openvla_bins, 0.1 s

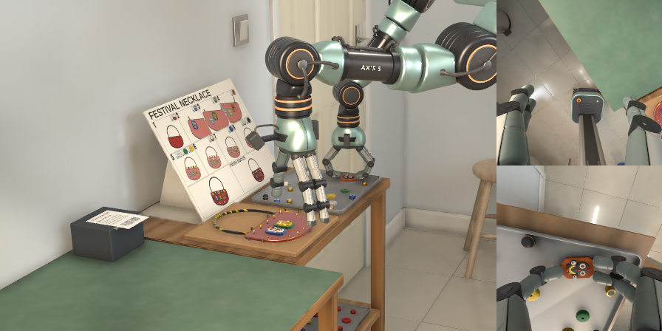R 272 35 2229, 5 96 29, 97 2 -23, 38, tips 0 -30 130, 12 25 131, -12 25 131. L 79 60 1362, 5 96 29, -41 -25 88, 126, tips 0 75 145, 12 -74 147, -12 -74 147. Base. Camera 699, -4 -96 -29

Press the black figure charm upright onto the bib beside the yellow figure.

128 126 127 128 128 128 69 128 128 128 128 128 128 128 128 128 128 128 128 128 128 128 255 128 128 128 128 128 128 128 128 128 128 128 128
